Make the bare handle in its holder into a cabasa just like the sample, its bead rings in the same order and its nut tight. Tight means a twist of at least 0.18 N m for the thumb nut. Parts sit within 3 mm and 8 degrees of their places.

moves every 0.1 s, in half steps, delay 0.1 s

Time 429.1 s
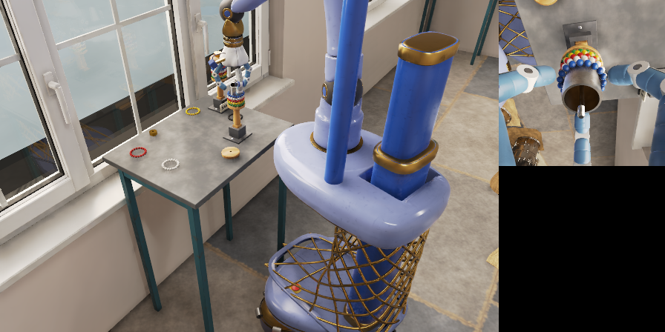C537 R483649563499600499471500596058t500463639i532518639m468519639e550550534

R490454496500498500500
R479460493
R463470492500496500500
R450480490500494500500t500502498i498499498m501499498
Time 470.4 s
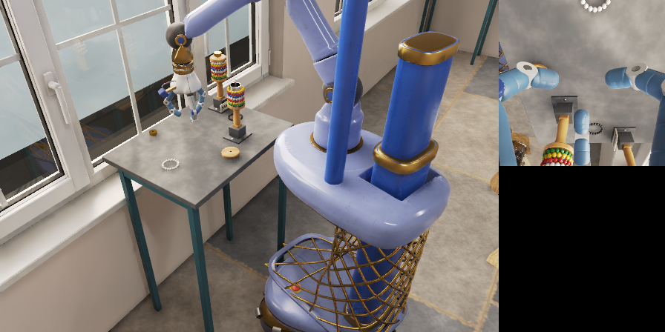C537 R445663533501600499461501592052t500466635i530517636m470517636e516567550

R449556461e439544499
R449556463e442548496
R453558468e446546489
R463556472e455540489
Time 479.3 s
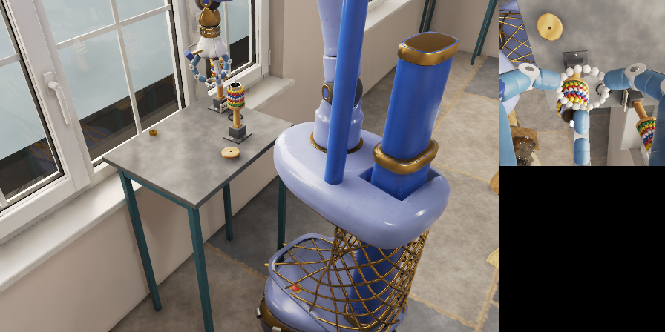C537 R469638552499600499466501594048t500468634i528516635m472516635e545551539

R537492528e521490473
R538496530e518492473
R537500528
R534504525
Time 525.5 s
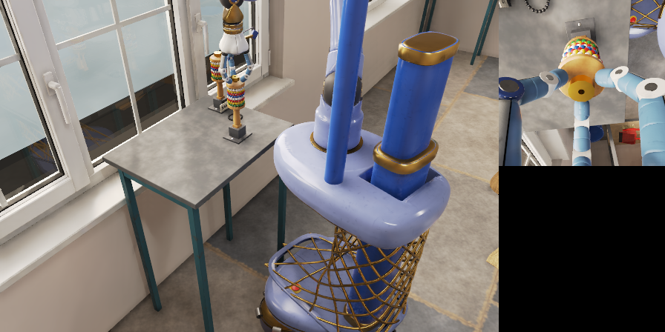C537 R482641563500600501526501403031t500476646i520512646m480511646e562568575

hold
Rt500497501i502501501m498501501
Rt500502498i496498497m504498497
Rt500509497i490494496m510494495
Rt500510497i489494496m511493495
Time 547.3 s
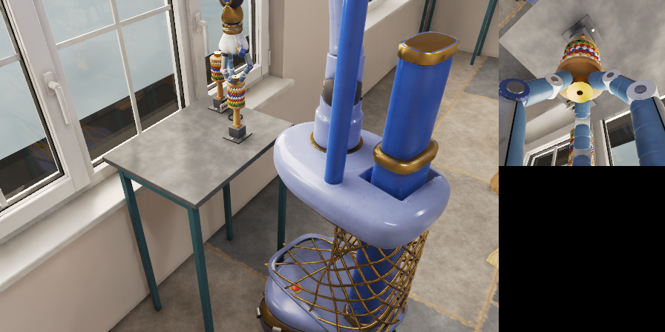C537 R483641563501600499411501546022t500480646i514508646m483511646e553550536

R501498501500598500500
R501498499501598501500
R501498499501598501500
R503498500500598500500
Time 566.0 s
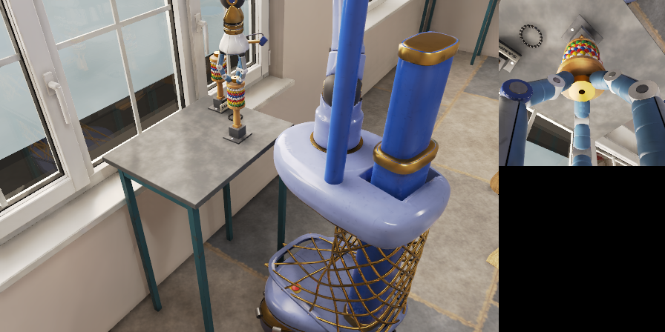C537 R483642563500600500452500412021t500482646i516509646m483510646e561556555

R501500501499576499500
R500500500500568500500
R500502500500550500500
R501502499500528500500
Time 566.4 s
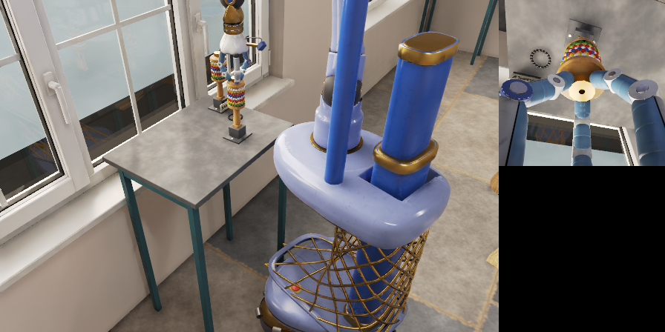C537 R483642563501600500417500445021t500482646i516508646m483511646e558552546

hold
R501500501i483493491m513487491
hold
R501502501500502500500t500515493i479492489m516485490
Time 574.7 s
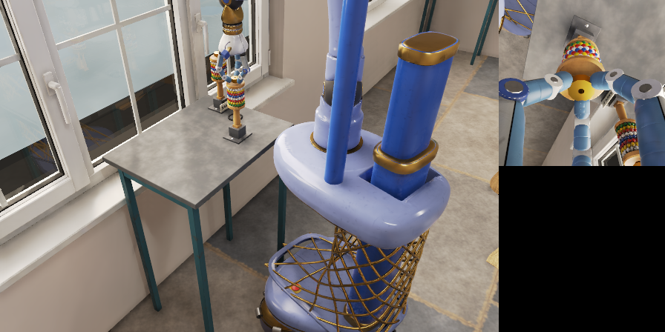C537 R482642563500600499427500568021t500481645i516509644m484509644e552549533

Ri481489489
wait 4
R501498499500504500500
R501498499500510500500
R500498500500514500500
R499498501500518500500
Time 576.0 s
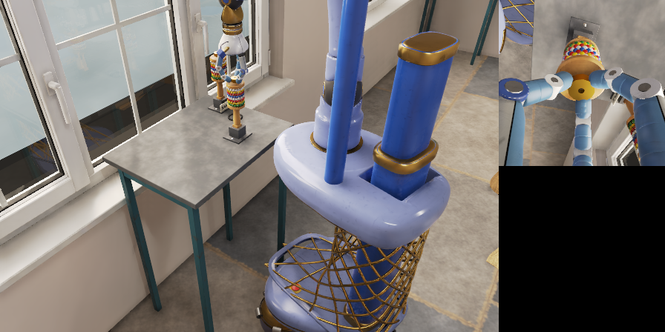C537 R482642563500600499438500578021t500481645i517508645m485510644e552549533

hold
hold
hold
R499496499i478492488m516486489
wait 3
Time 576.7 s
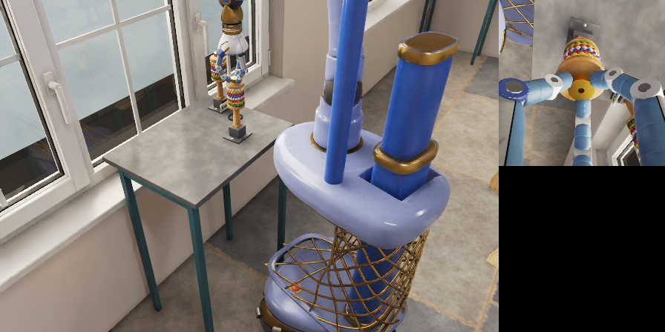C537 R482642563500600499438500578021t500481645i516508645m485510644e552549533

R501496499500506500500
R501496499500512500500
R500496500500514500500i478493488
R500496500500512500500
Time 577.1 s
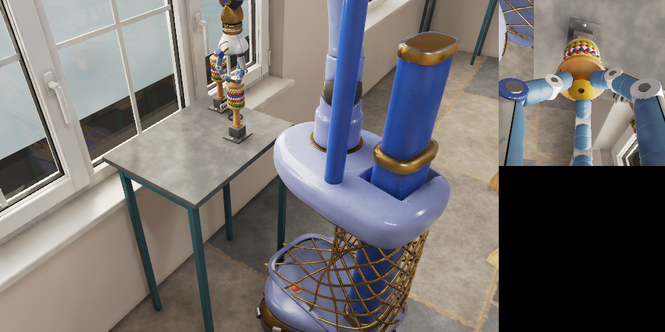C537 R482642563500600499443500582021t500481645i517507645m485511644e552549532

Rm515484490
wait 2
Rt500508497i488497495m508492495
Rt500501500i499500500m500500499
Rt500499500i501500500m499500500
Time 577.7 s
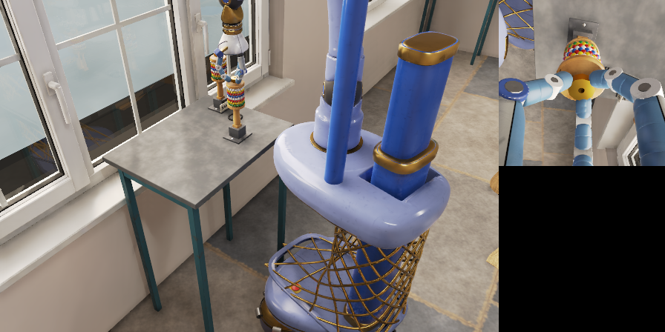C537 R482641563500600499445500583023t500480645i518507645m485512645e552549532

R500498500t500499500i501501500m499500500
Rt500498499i501501499m499500499
Rt500498499i502502499m498501499
Rt500492500i506505500m492503500
Rt500493501i507505501m491503501
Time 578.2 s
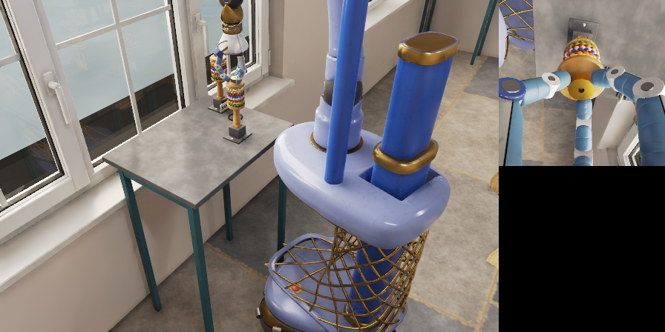C537 R482641563500600499445500584028t500477645i520509645m482513645e552549532

Ri506505502m493502502
Rt500498501
Rt500499501m498500501
hold
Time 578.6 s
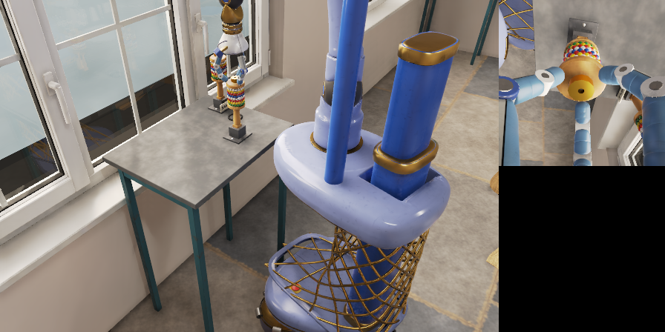C537 R482641563500600499445500584044t500470646i526515647m474515646e552549532

Rt500499500i500501500
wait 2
R500496500i501501500
R500492500t500498500i502501500m498501500
R500484500
R500476500t500497500i503501500m497502500
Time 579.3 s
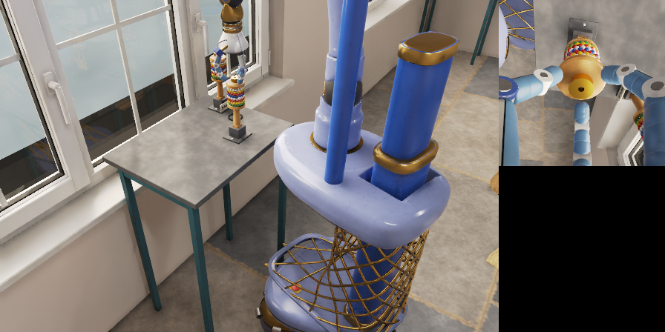C537 R482639563500600499445500584047t500468646i527516647m473516647e552549531

R501470501i502501500
R504466501t500497500i503502500m497501500
R510464504t500497500i503502500m497502500
R517464508
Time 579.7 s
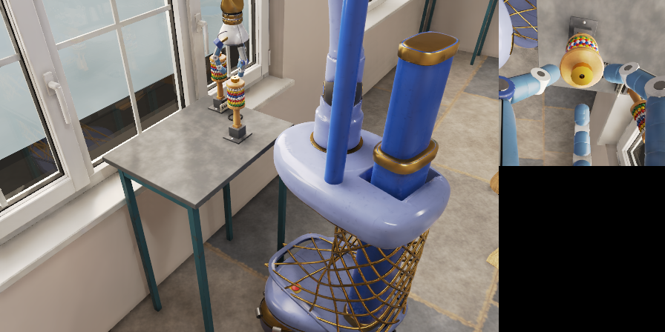C537 R483632563500600500445500584054t500465646i530517647m470517647e552549524

R528464514t500496500i503502500m496502500
R537464517m498501500e490502445
R543464520t500495500i504502500m496502500e490504448
R545464522t500498500i503501500m498501500
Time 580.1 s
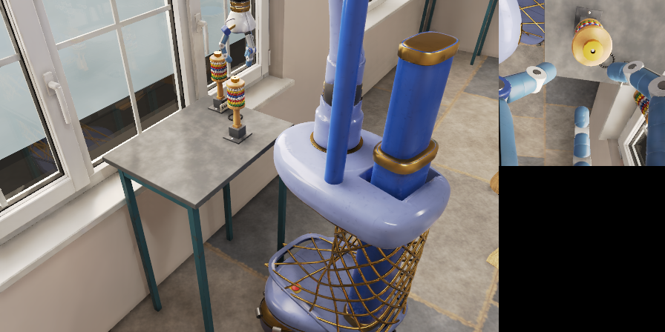C537 R492623567499600500445500584063t500460646i534520647m466520647e550549512

R548466525t500495500i505503500m495503500
R548468525t500498500i502502500m497502500
R545470522t500495500i505503500m495503500
R544472521t500498500i502501500m498501500
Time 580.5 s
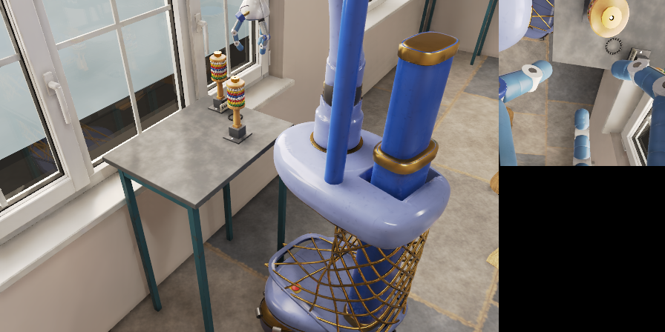C537 R501617572499600499445500584070t500457646i537522647m463522647e550550507

R540476520t500495500i504502500m496502500
R533480515t500498500i502501500m498501500
R521488510t500497500i503502500m497502500
R513494507i502501500
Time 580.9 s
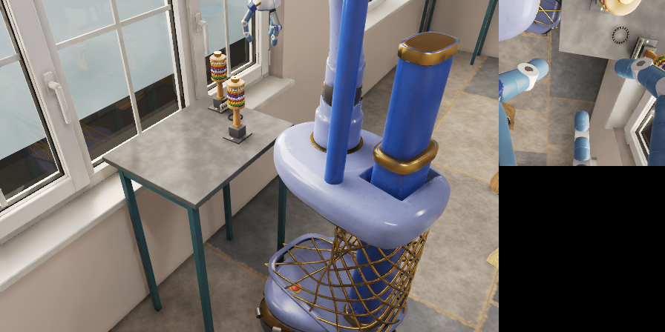C537 R508613575499600499445500584077t500453646i540523647m460523647e550550506

hold
R501498501
hold
hold
hold
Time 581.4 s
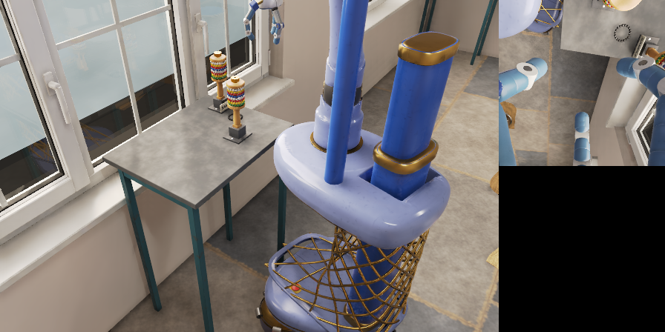C537 R509612576500600499445500584080t500452646i541524647m458524647e550550506

hold
R501502501
hold
hold
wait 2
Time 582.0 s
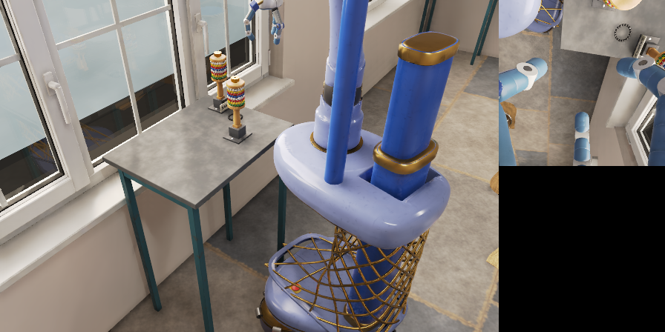C537 R509613576500600499445500584080t500452646i541524647m458524647e550550506

hold
hold
hold
hold
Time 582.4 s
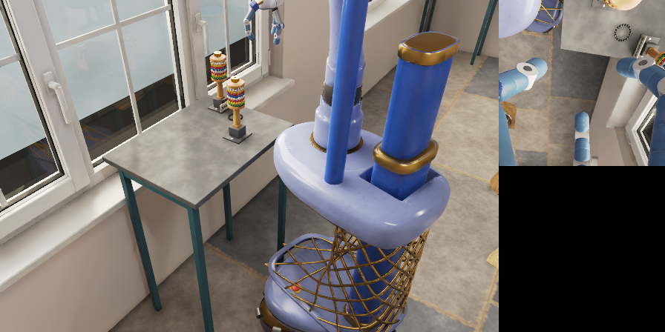C537 R509612576500600499445500584080t500452646i541524647m458524647e550550506

hold
hold
hold
hold
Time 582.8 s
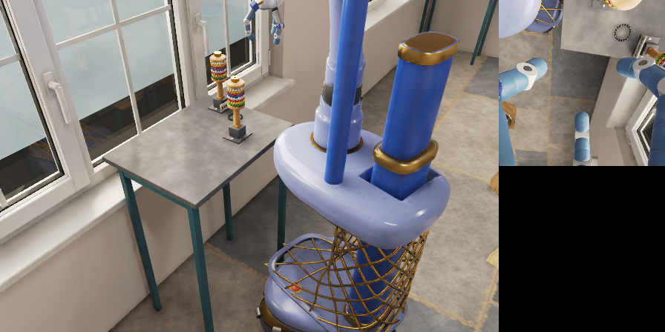C537 R509612576500600499445500584080t500452646i541524647m458524647e550550506

done
